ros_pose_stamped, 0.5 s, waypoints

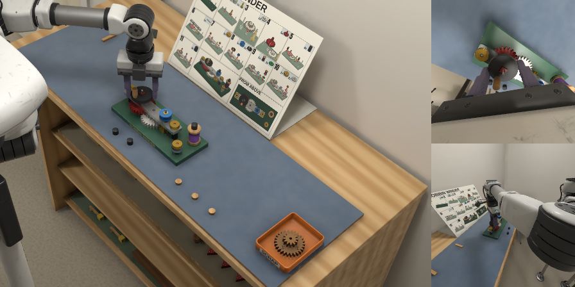R 646 50 88, 0 0 -100, 67 -75 0, 57. Base. Camera -184 -929 1235, 53 45 -72, 69 -72 5
pose: {position: {x: 0.6464, y: 0.0502, z: 0.0881}, orientation: {x: 0.934, y: 0.356, z: -0.001, w: 0.001}}
gripper: {position: 0.0570}
base: {forward: 0.0000, left: 0.0000, turn_left: 0.000}

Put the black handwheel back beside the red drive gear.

pose: {position: {x: 0.6464, y: 0.0501, z: 0.0871}, orientation: {x: 0.934, y: 0.357, z: 0.000, w: 0.000}}
gripper: {position: 0.0700}
base: {forward: 0.0000, left: 0.0001, turn_left: 0.000}
